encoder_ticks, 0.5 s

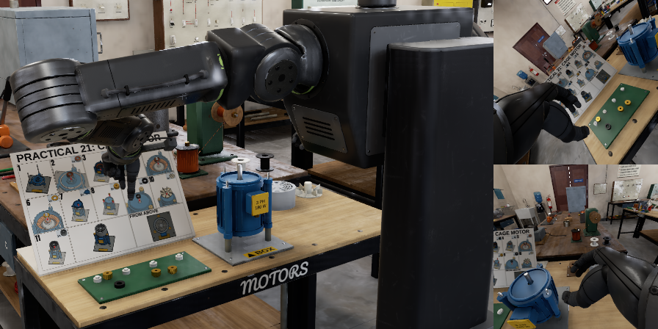R joints 42 70 -65 114 32 -28 102, 523 -218 1025, 23 66 -71, 95 -32 1, 35, tips 13 15 104, 20 63 105, 5 63 105, -8 34 55, -18 33 50. L joints 18 87 -44 133 29 -39 58, 426 291 1022, 17 -5 -98, -96 24 -18, 34, tips 13 -16 104, 20 -63 106, 5 -63 105, -8 -34 55, -18 -33 50. Torso joints 841. Base. Camera -717 765 1412, 80 -53 -27, -55 -83 -1
2525,2847,1307,3350,2407,1733,3212,35,13,15,104,20,63,105,5,63,105,-8,34,55,-18,33,50,2254,3035,1546,3561,2378,1605,2708,34,13,-16,104,20,-63,106,5,-63,105,-8,-34,55,-18,-33,50,841,0,0,2048

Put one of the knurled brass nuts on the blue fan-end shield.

2526,2846,1307,3350,2408,1731,3211,35,12,16,104,20,63,105,5,62,105,-8,34,56,-17,33,50,2253,3036,1546,3560,2378,1608,2709,34,13,-16,104,20,-63,106,5,-63,105,-9,-34,56,-17,-33,50,841,58,-92,2056
